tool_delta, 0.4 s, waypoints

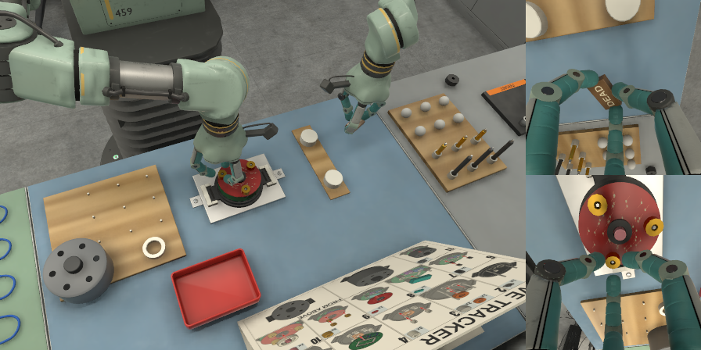R -29 651 393, 0 100 0, -33 0 -95, 23, tips 0 -19 146, 17 10 147, -17 10 146. L 255 640 538, 0 100 0, -70 1 72, 27, tips 0 7 146, 27 -12 148, -26 -11 148. Base. Camera 721, 7 86 51, 100 -8 0

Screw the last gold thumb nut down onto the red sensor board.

R500499511500500463499t500500500i500500500m500500500 L500500500500500500485t501498498i479505492m521505492 B500500500
